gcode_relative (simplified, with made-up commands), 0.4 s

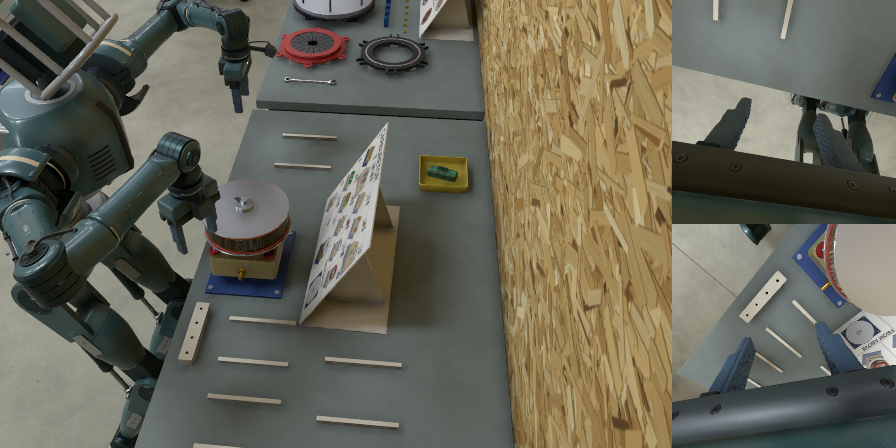R 365 -200 1080, 0 1 -100, 53 85 1, 68. L 330 332 1051, 0 0 -100, 3 -100 0, 70. Base. Camera 769 -1126 2019, -10 72 -68, 99 12 -1

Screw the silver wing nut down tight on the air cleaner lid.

T1 G91 G1 X-16.5 Y-63.2 Z-3.6 A-0.1 B-0.2 C15.2 S67.9
